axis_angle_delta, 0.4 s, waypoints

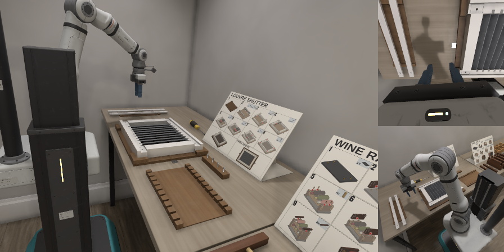R 288 -389 177, 0 1 -100, -100 -7 0, 42. Base. Camera -984 -58 445, 83 -45 -32, -45 -89 9

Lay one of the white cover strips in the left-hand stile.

position: 14.5 1.6 -7.8; rotation: -0.08 0.09 -0.99 4.0
base: 0.0 0.0 0.0
